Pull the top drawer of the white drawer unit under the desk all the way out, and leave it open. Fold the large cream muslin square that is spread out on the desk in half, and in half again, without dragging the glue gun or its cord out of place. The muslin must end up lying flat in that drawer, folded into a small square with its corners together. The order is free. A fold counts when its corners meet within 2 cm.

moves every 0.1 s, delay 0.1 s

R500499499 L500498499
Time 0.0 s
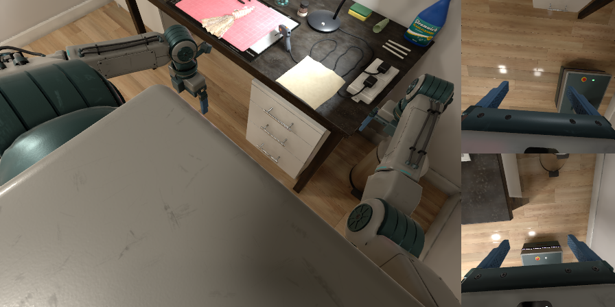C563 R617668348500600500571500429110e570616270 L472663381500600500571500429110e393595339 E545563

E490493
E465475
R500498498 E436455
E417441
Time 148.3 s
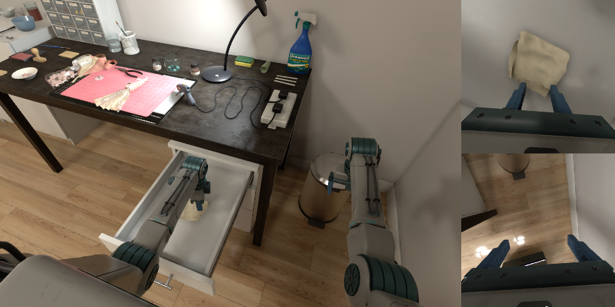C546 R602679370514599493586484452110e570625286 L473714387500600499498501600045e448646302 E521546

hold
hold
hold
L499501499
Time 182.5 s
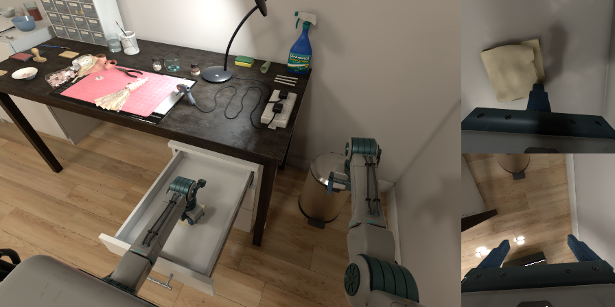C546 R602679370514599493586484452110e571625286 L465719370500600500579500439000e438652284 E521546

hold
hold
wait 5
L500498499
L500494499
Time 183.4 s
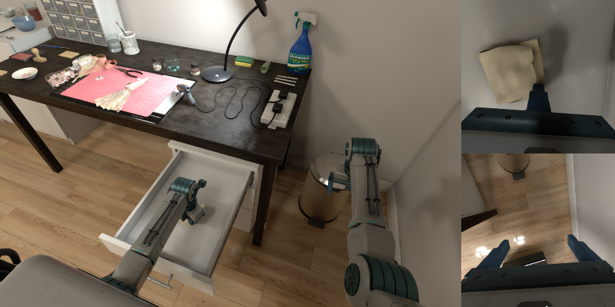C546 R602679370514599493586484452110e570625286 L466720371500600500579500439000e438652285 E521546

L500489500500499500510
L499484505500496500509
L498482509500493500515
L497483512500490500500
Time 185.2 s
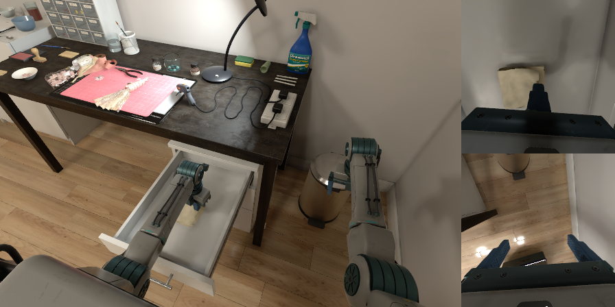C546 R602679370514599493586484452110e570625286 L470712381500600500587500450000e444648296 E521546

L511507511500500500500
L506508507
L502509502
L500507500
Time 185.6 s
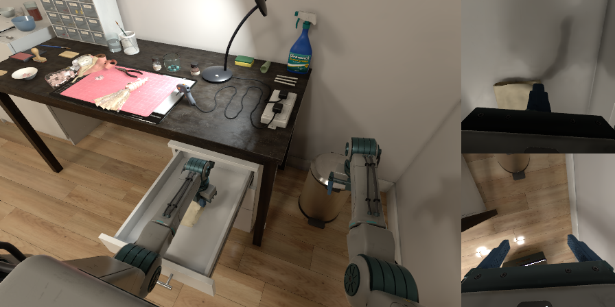C546 R602679370514599493586484452110e570625286 L475715387500600500587500450000e449646301 E521546

L499506497
L499504496
L498503495
L499501496
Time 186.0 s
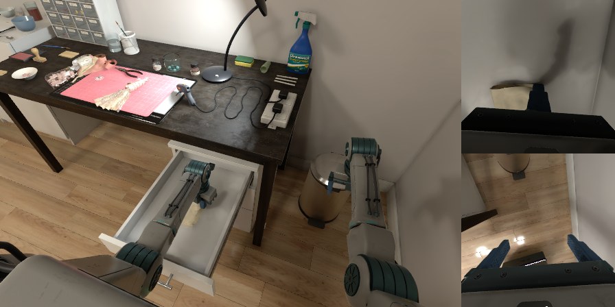C546 R602679370514599493586484452110e570625286 L475718387500600500587500450000e450646301 E521546

L499500496
L499500497
hold
hold
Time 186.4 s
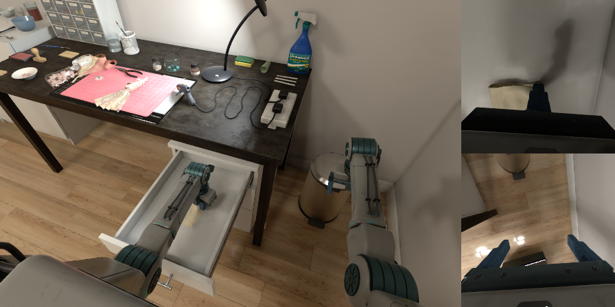C546 R602679370514599493586484452110e570625286 L475719386500600500587500450000e449646300 E521546

hold
L500494499
L500489498
L500487497500504500500
L500488495500509500500
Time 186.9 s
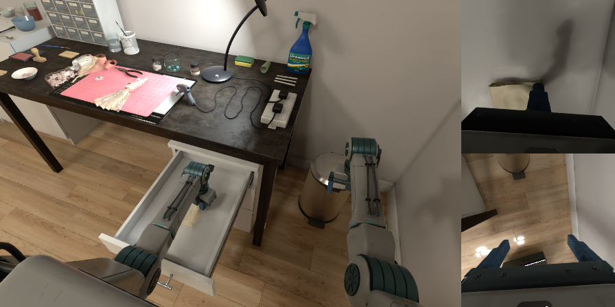C546 R602679370514599493586484452110e570625286 L475717385500600500587500450000e449647300 E521546

L499492494500515500500
L499495493500520500510
L498497493500522500506
L498498492500522500507
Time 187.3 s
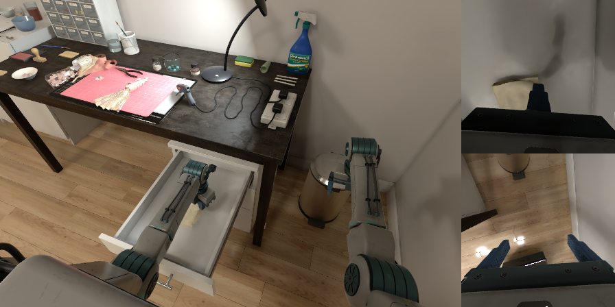C546 R602679370514599493586484452110e570625286 L475715384500600500578500437000e448648298 E521546

L498498492500522500500
L498498492500522500500
L498497492501523500500
L498498492501523500500
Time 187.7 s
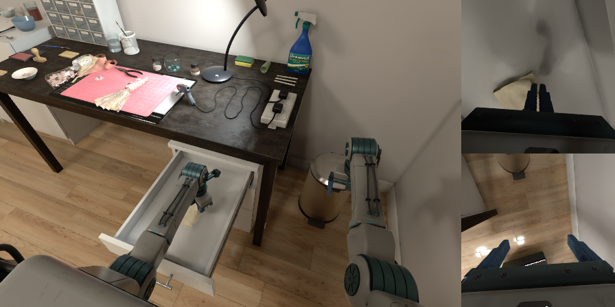C546 R602679370514599493586484452110e570625286 L474714381500600500560500420004e447649295 E521546

L498499491500522500500
L498498492500522500504
L498498492500522500500
L498498492500522500500
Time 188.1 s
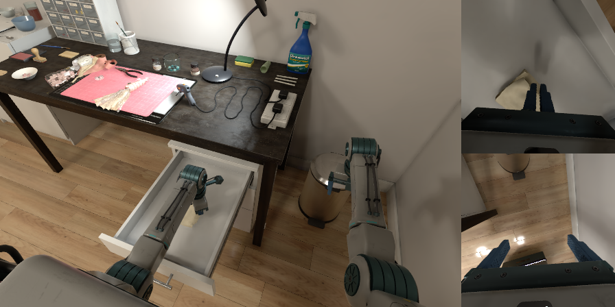C546 R602679370514599493586484452110e570625286 L473714378500600500532500405006e445650292 E521546

L498498492500522500500
L498498492500522500503
L498498492500523500500
L498498492500523500500
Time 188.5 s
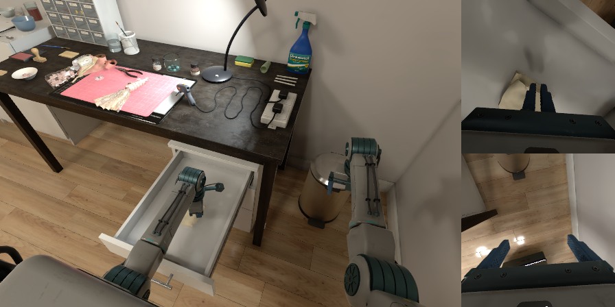C546 R602679370514599493586484452110e570625286 L472714376500600500505500400008e444650290 E521546

L498498492500522500500
L498498492500522500500
L499497492501522500500
L499498492501522500503
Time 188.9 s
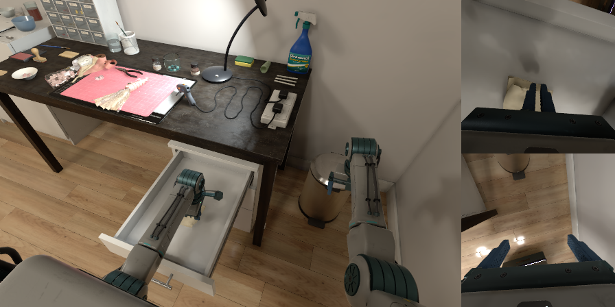C546 R602679370514599493586484452110e570625286 L471714373500600500476500403008e443651287 E521546

L498498491500522500500
L498498492500522500504
L498498492500522500500
L498500492500520500500
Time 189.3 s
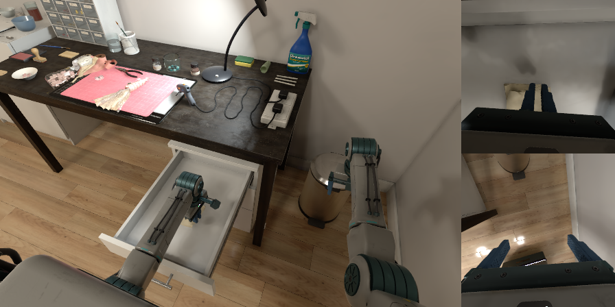C546 R602679370514599493586484452110e570625286 L471713370500600500450500413012e441652285 E521546

L497504492500514500500
L496508493500508500500
L496509494
L497508496
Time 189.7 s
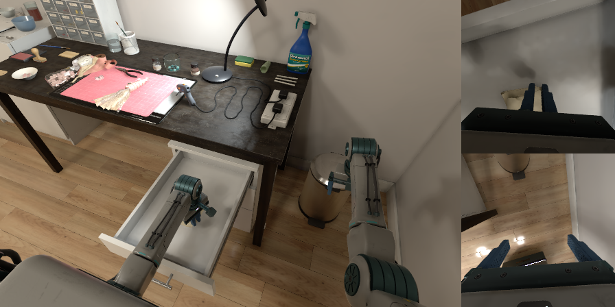C546 R602679370514599493586484452110e570625286 L470715368500600500434500425012e440652282 E521546

L498505497
hold
hold
hold
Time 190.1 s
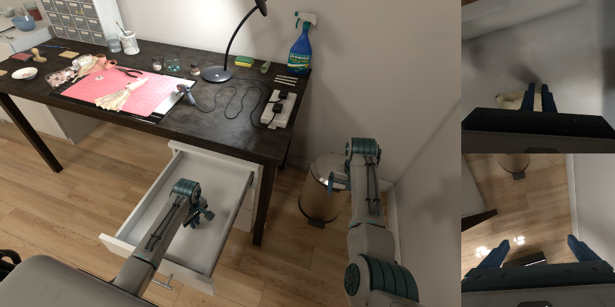C546 R602679370514599493586484452110e571625286 L469717367501600500434500425012e440653281 E521546

L500500499
L500501499
L500503499
L499504499
L500504499
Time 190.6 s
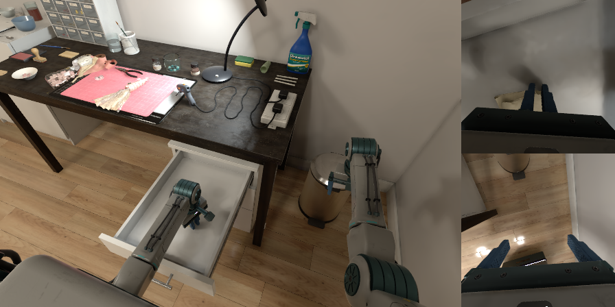C546 R602679370514599493586484452110e571625286 L469718367500600500434500425012e440653281 E521546

L500502500
hold
L500499500
L500499499
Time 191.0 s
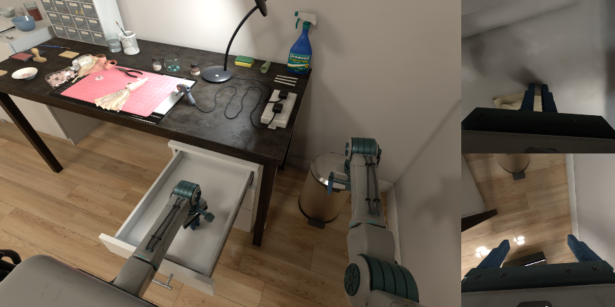C546 R602679370514599493586484452110e570625286 L469720367501600500434500425012e440653281 E521546

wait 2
L500499499
L500500499
hold
L500500499
L500500499500500500497
L499500498
L499500498500500500492
L498501497
hold
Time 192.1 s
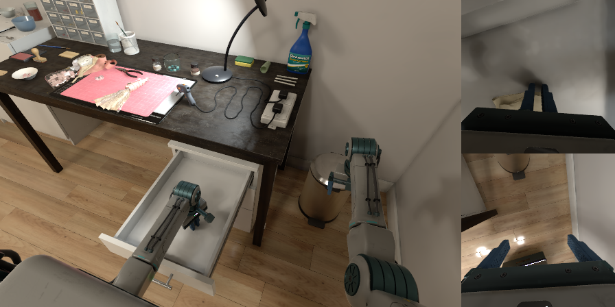C546 R602679370514599493586484452110e570625286 L469720367501600500434501425006e440653281 E521546

L498500497500500500506
L498500497
hold
L498501498
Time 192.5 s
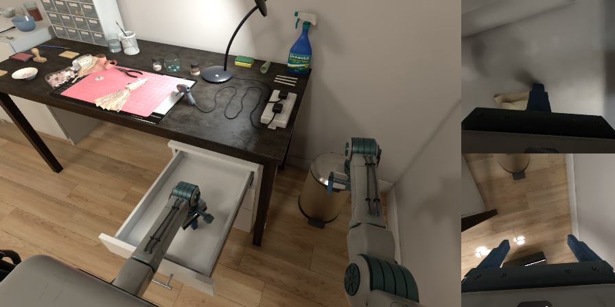C546 R602679370514599493586484452110e570625286 L468720366501600501434501425000e439653281 E521546

hold
L499500499499500500495
hold
hold
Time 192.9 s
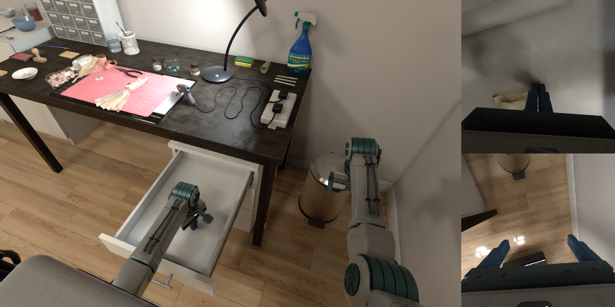C546 R602679370514599493586484452110e570625286 L468720366501600500434501425002e439653281 E521546

hold
hold
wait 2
L499497499
L499494499501501500511
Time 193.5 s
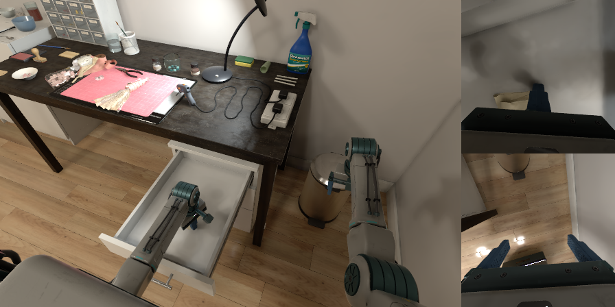C546 R602679370514599493586484452110e570625286 L468720366501600500434500425000e439653281 E521546

L498492498501503499500
L497492497502506499513
L497495498502506499500
L498497499
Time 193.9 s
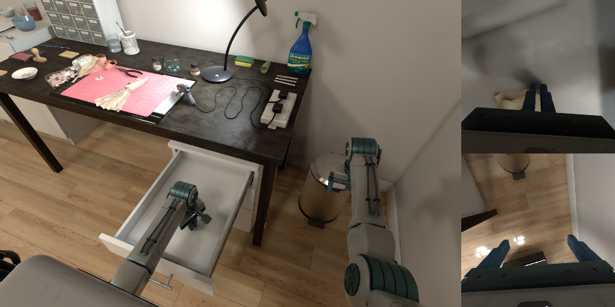C546 R602679370514599493586484452110e571625286 L467718365502600501430502428013e437653279 E521546

L499499499501502499500
hold
hold
hold
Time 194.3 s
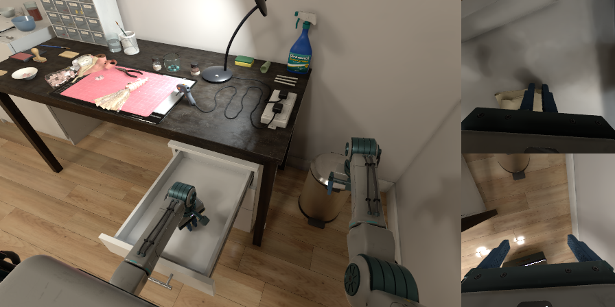C546 R602679370514599493586484452110e571625286 L467718365503600502429504430013e436653278 E521546

L500501498
L501503497
L501505497
L501505499
L500504499
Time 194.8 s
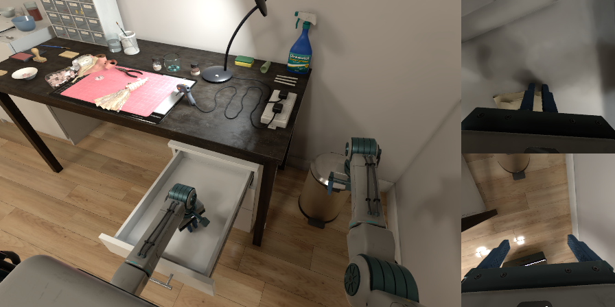C546 R602679370514599493586484452110e571625286 L467719364503600502429504430013e436653278 E521546

hold
L500501499
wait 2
L500501499499500501500
L500501499498500501500
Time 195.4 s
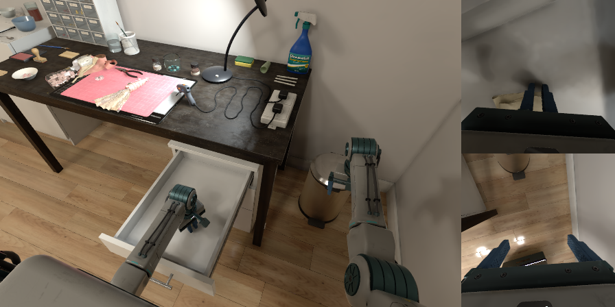C546 R602679370514599493586484452110e570625286 L467720365503600502429504430013e437653278 E521546

hold
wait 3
L500502499500500500497
L499502499
L499502498501500499494
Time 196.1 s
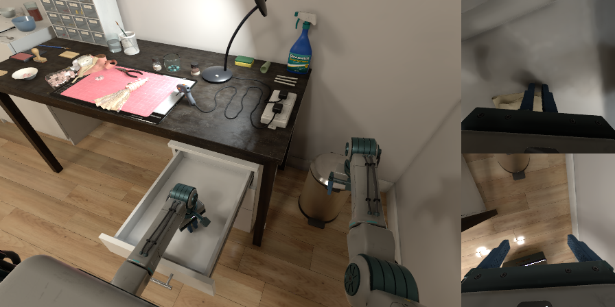C546 R602679370514599493586484452110e571625286 L467720365502600501428502430013e437653279 E521546

L498502497
L497501496500500499504
hold
L499502498500500500500
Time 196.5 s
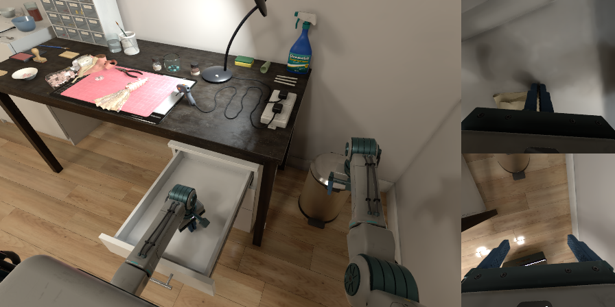C546 R602679370514599493586484452110e570625286 L466720364503600502428503430004e436653278 E521546

hold
L500502499500500500497
hold
hold
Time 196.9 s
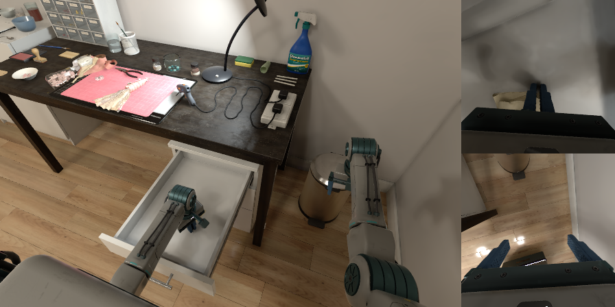C546 R602679370514599493586484452110e570625287 L466720364502600503428504430006e436653278 E521546

L499502499500500500506
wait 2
L500500499499500500500
L500499499499500500507
L500498499
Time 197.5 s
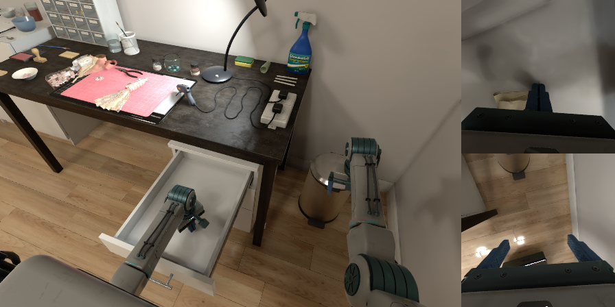C546 R602679370514599493586484452110e570625287 L466720364503600503428504430001e436653278 E521546

L500497499500500500509
L500497499
L500497499
L501497498
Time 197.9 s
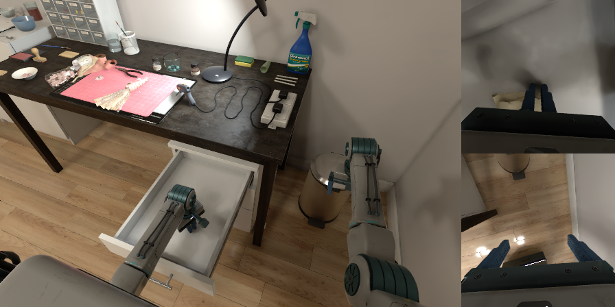C546 R602679370514599493586484452110e571625286 L466720364503600502428503430010e436653277 E521546

L502497497500500500503
L505495495
L507492494
L510489496499500501500
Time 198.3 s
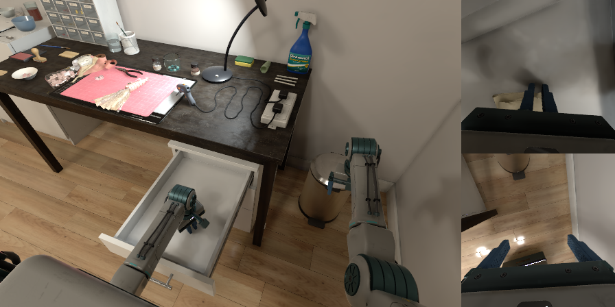C546 R602679370514599493586484452110e571625286 L467719363503600502428503430013e436653277 E521546

L511487499
L511487503499500502500
L509488503
L506491502499500501500
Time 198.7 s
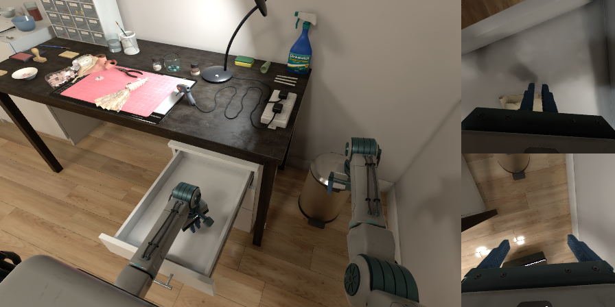C546 R602679370514599493586484452110e570625286 L470715363501600501428502430013e439654277 E521546

hold
L501498500
hold
hold
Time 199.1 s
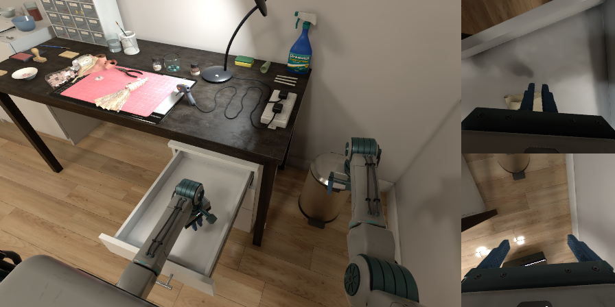C546 R602679370514599493586484452110e571625286 L472713363500600500428500430013e441653278 E521546

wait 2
L497499500501495500503
L493499500501489499504
L489500500502484499500
L487500501502481499500
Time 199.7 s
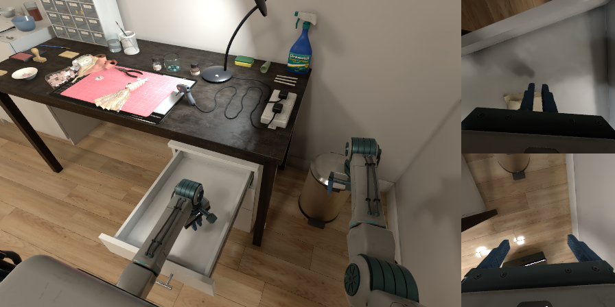C546 R602679370514599493586484452110e570625286 L471713363501600501432501426017e440653278 E521546

L487500500502479499500
L487500501502479498503
L487500501502480498500
L488501501502482499500
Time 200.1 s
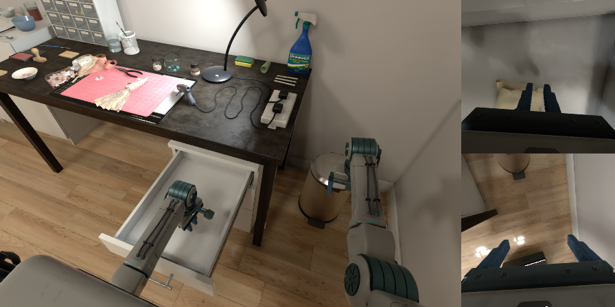C546 R602679370514599493586484452110e571625286 L467714364502600503453504412020e435653277 E521546

L490505501502487500500
L492508501501493500500
L495510500
L498509500500499500500
